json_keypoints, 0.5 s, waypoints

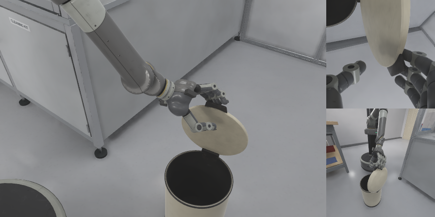R 809 194 596, 82 -4 -57, 37 79 49, 60, tips 0 -41 175, 30 44 178, 0 43 178, -30 43 178. Camera 564 -454 1203, 10 75 -65, 99 -13 -1
{"arm": {"points": [711.1, 198.1, 664.9, 794.5, 162.2, 576.7, 824.5, 225.4, 616.0], "thumb": [0.0, -41.0, 175.4], "index": [30.3, 43.6, 178.0], "middle": [0.0, 42.5, 177.8], "ring": [-30.3, 42.5, 177.8]}}

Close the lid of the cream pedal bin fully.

{"arm": {"points": [646.8, 123.9, 619.8, 730.4, 100.2, 530.5, 762.1, 139.0, 575.0], "thumb": [0.0, -31.8, 173.8], "index": [30.3, 35.4, 177.3], "middle": [0.0, 35.8, 177.0], "ring": [-30.3, 35.8, 177.0]}}
